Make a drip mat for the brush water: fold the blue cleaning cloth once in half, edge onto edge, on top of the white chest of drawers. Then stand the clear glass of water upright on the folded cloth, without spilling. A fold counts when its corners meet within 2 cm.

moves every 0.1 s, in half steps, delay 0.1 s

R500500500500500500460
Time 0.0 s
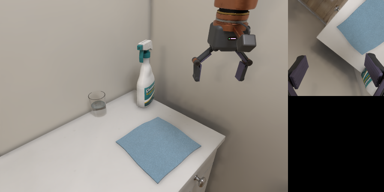C533 R546555355500600500400500500096e576469309

R494510509500492502460
R482526522500480502460
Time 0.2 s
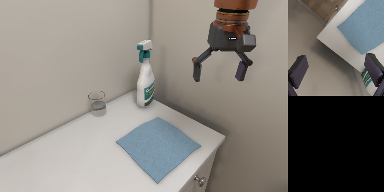C533 R546555355500600500400500499095e576469309

R473546535499472504460
R467564541499468504460
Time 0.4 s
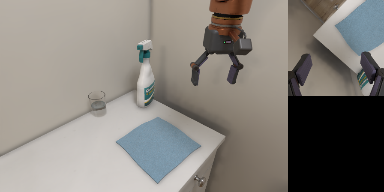C533 R543559358499600499401499490081e575471312

R467578543499468504460
R466582539499468504460
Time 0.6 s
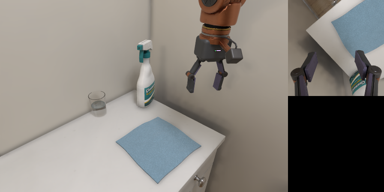C533 R540566363498600498402498478063e572476318

R471582536501468504467
R473586537501468504500
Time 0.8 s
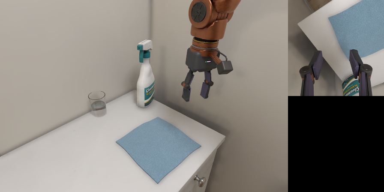C533 R536575367497600497406496467045e569482324

R476588531501470506500
R477590527501470506500
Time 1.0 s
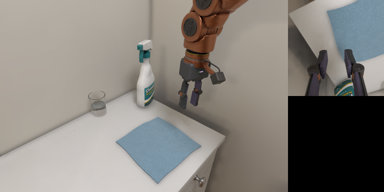C533 R533584371496600495410495456027e565488330

R482586522503468505500
R488584516501468504500
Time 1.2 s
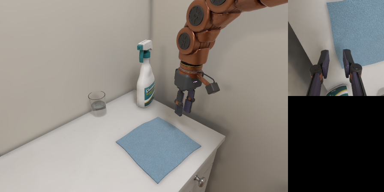C533 R531594374495600495416493446026e563495335

R491568510501476504500
R495550505
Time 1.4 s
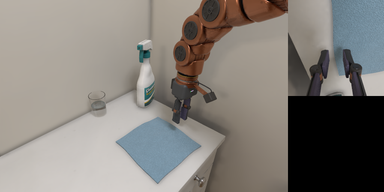C533 R530602375494600494423491437026e561502339

R500530500
R502512499
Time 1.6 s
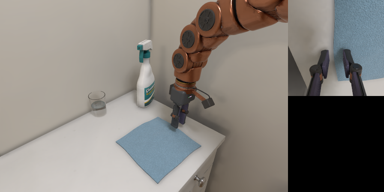C533 R529607375494600494424491435026e560506341

hold
hold
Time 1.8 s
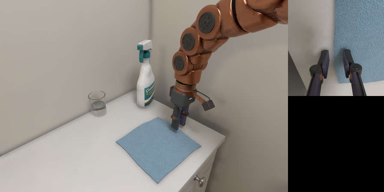C533 R530608375494600494424491435026e560507342

hold
R500502502
R498506501
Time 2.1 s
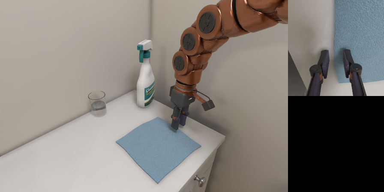C533 R530608375493600494424491435026e560507341

R498508500
R498506500
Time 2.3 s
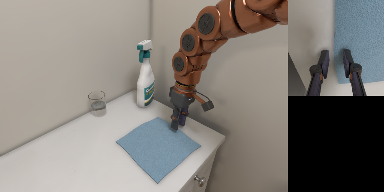C533 R529609376493600494424491435026e560507342

R500506502
R498508501
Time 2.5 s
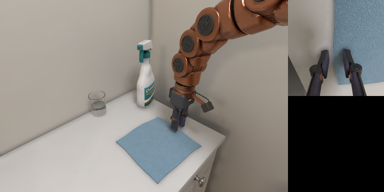C533 R529609376493600494424491435026e559508342

R500508500
R500508500
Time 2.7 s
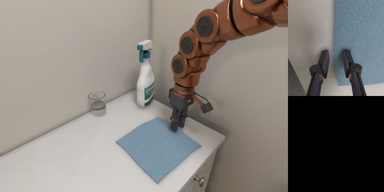C533 R529610376493600494424491435026e559508342

R500508500
R500510500
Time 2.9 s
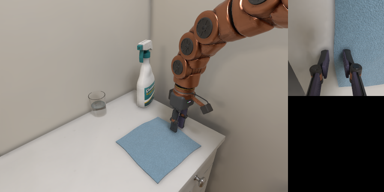C533 R529611376493600494424491435026e559509342

R500510500
R500500500
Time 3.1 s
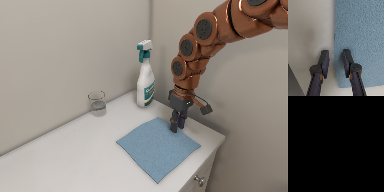C533 R529612376493600494424491435026e559509343

hold
hold
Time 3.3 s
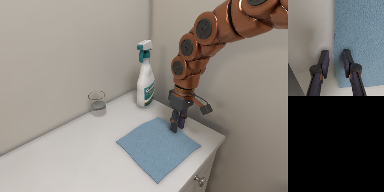C533 R529612376493600494424491435026e559509343

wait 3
R500502500500500500495
hold
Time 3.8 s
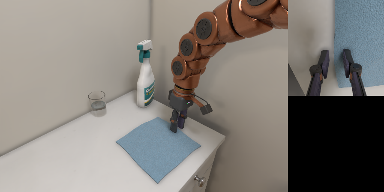C533 R529612376493600494424491435026e559509343

R500504498500500500490
hold
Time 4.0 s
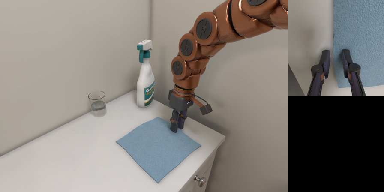C533 R529612376493600494424491435019e559509343

R500504498500500500493
R499504498
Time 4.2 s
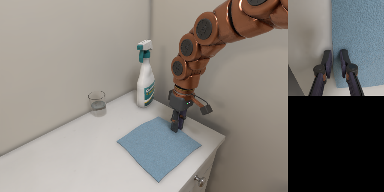C533 R529612376493600494424491435015e559509343

R499504498
R497504497500500500497
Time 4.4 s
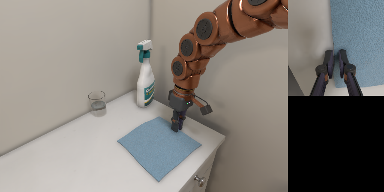C533 R528612375493600495424491435010e559509342

R497504495500500500495
hold
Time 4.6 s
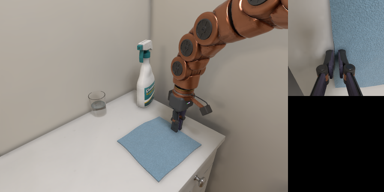C533 R528612375493600495424491435008e559509342

R499502498
R499502498
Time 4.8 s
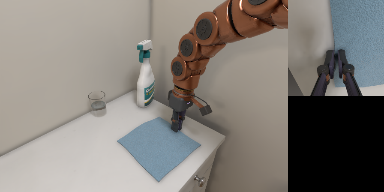C533 R528612375493600495424491435007e559509342

R499500498
R499496498
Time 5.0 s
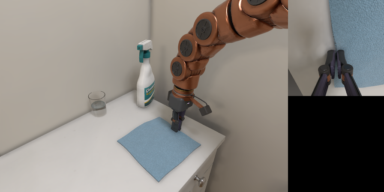C533 R528612375493600495424491435003e558509342

R499494498
R497488497
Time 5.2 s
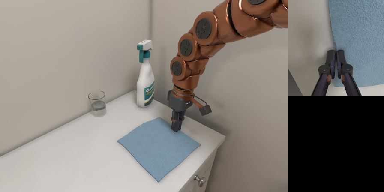C533 R528611375493600495424491435003e558509342

R497484497
R499488498
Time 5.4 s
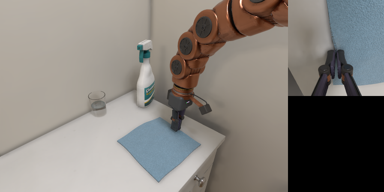C533 R527610374493600495424491435003e558508341

R500496500
hold
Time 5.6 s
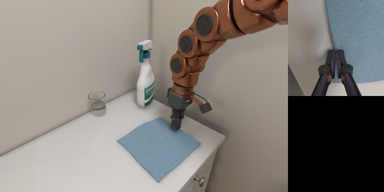C533 R527609374493600495424491435003e558507341

hold
R492484492503500495500
R480468483506500491500
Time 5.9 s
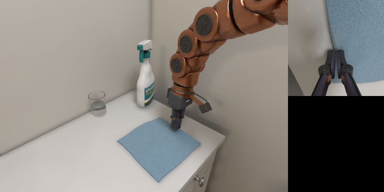C533 R527609374493600495424491435003e558507341

R464464469506500491500
R454474460506498491500
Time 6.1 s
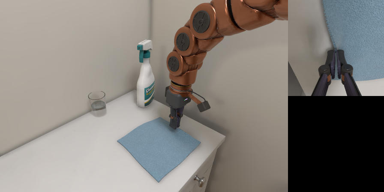C533 R525605372496600497424495435003e555504338

R446484452
R442490449500500498500
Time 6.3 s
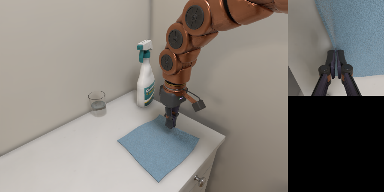C533 R520602368499600500424499435003e550501333

R443494447
R441498446
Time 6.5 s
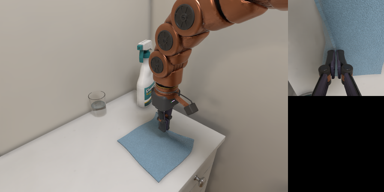C533 R514601363500600500424500435003e544499329

R441500448
R442502451
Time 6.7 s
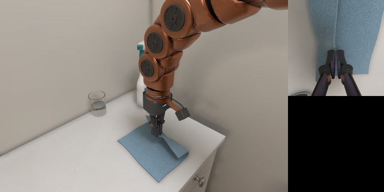C533 R507601357500600500424501435003e539499325

R449504457
R460510463
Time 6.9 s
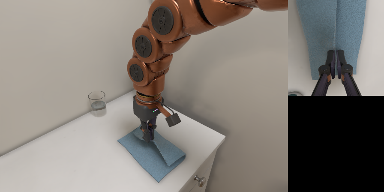C533 R501601352501600500424501435003e534499321

R470518472
R478524480
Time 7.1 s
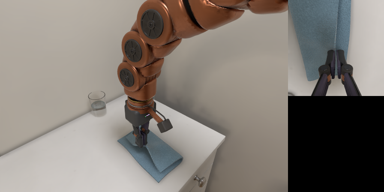C533 R496602348500600500424500435003e530500318

R488530489
R497534495500500500517
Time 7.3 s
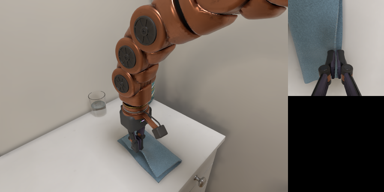C533 R494605345500600500424500435003e528501317

R500522500
hold
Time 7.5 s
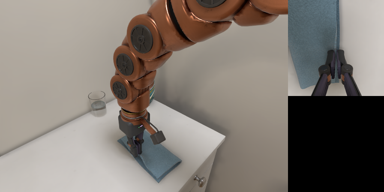C533 R493608345501600500424501435003e526504318

hold
hold
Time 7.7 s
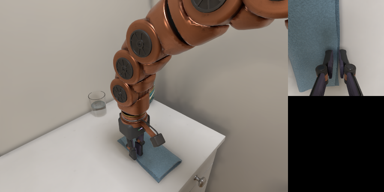C533 R493609345501600500424501435014e526504318

hold
hold
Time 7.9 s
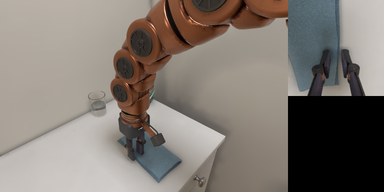C533 R493609345501600500424500435020e526504318

hold
R502482500
R502464500501500502540
R497448503505500505540
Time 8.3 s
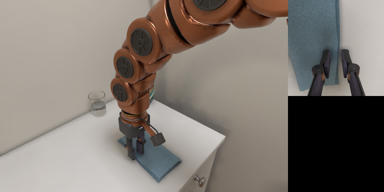C533 R493608345501600500424500435020e527503318

R494442509510500509540
R484432525512500511540
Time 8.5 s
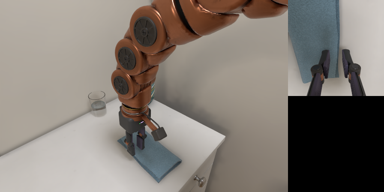C533 R493602345499600502424500435026e529499316

R471430544512500511540
R458446562514500512540
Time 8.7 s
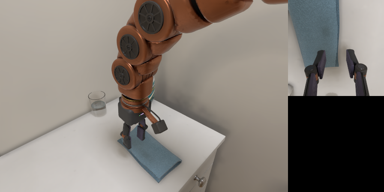C533 R492595347494600507424500435042e531495314

R452466571514500512540
R448480578514500512537
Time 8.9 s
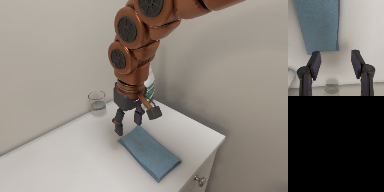C533 R487589354490599511424500435060e531493314

R448490580514500512500
R448500580514500512500
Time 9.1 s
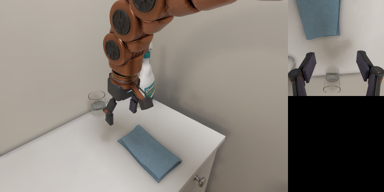C533 R481586362486598516424500435077e529495317

R448506580514500512500
R445506581516500512500
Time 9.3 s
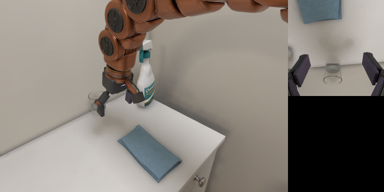C533 R476585371483596520424500435095e526499321

R447512582518500513500
R448512578517500514500
